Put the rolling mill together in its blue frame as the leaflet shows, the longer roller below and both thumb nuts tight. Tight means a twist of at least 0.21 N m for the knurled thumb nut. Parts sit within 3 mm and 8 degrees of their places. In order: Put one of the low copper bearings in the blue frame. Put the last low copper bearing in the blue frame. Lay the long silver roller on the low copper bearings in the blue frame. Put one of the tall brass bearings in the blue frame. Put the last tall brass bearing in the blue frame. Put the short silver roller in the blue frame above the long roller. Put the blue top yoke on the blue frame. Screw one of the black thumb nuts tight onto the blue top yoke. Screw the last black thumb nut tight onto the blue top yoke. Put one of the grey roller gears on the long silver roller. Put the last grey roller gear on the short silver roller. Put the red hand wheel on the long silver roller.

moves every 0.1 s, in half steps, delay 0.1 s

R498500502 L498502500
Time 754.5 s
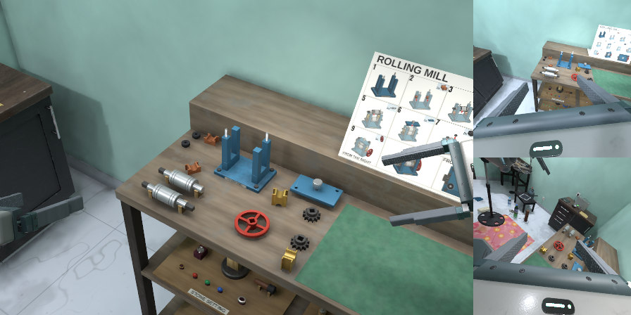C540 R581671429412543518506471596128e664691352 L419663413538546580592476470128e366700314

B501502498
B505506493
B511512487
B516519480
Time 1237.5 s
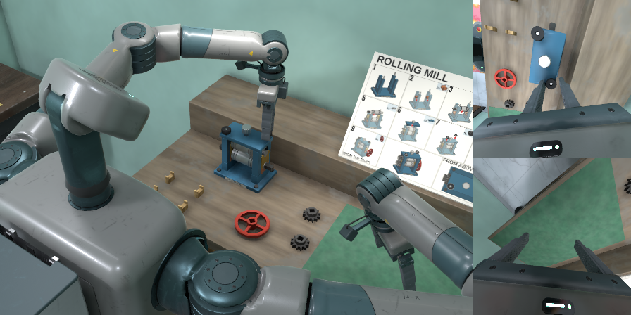C540 R595725423533594508477500597120e605657338 L529713531500600500525500597037e444640519

L496500498500500500463
hold
hold
hold
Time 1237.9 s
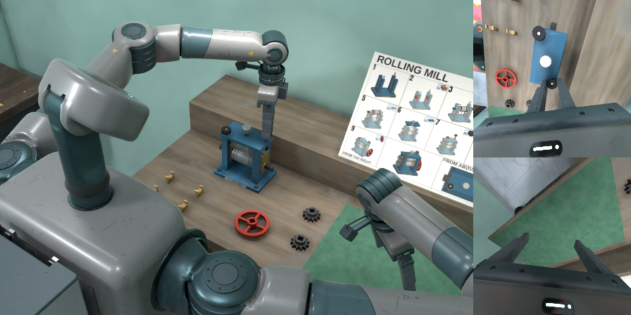C540 R595725423533594508477500597120e605657338 L529713530499600499524501597026e444640519

L498500502500508500500
L498500502500546500500
L498500502500590500500
L498500502500624500500
L498500502500640500500
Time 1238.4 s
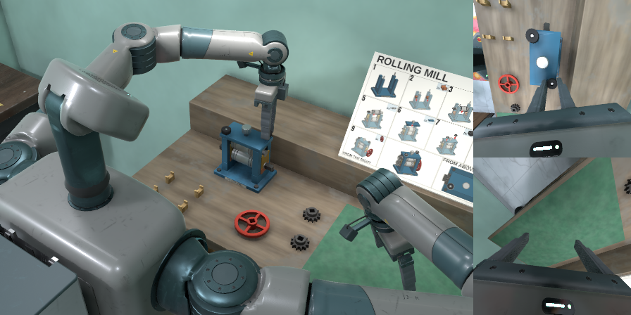C540 R595725423533594508477500597120e605657338 L529713530499600499544501590026e444641519

L498500502500644498500
L498500502500646498500
L498500502500646500500
L498500502500646500500e510512496
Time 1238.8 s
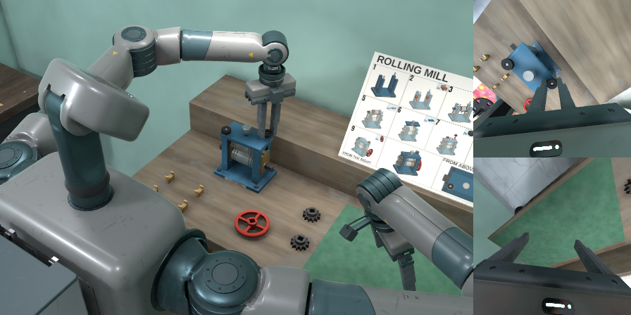C540 R595725423533594508477500597120e605657338 L529713530499600500591501541026e444643520

L498500502500644498500
L498500504500644498500
L498500504500646498500
L498500504500646498500
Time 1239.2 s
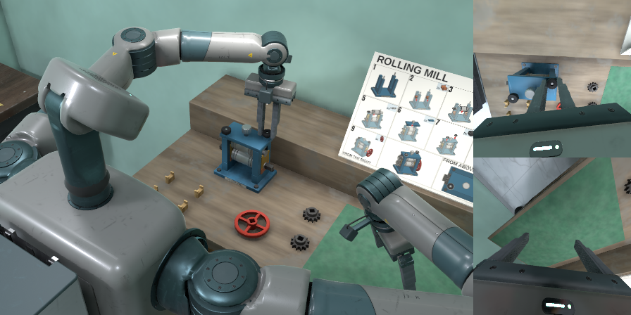C540 R595725423533594508477500597120e605657338 L529713530499600500592501461026e443644520

L498500502500646498500
L498500502500646498500
L498500502500646498500
L498500502500646500500
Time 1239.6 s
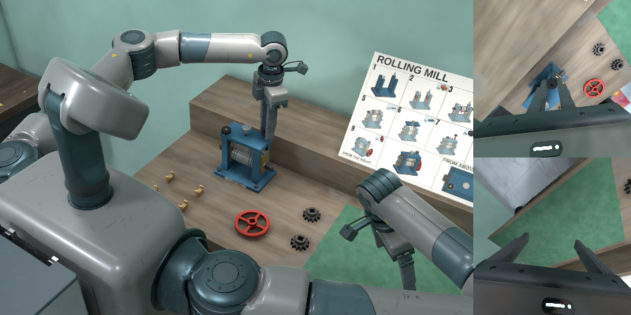C540 R595725423533594508477500597120e605657338 L529713530500600501524501403026e443646520

L500500502500646500500
L500500502500644500500
L500500502500644500500
L500500502500646500500
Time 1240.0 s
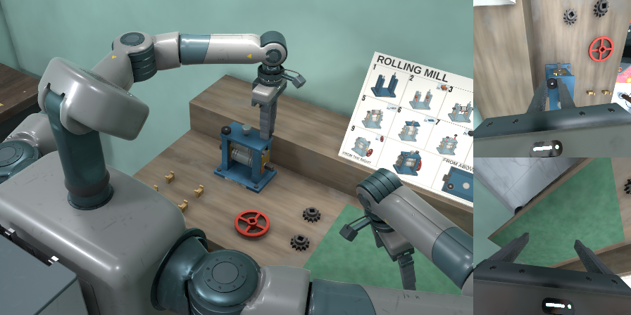C540 R595725423533594508477500597120e605657338 L529713530500600501445500417026e443647521

L500500502500646500500
L498500502500646500500
L498500502500646500500
L498498502500646500500
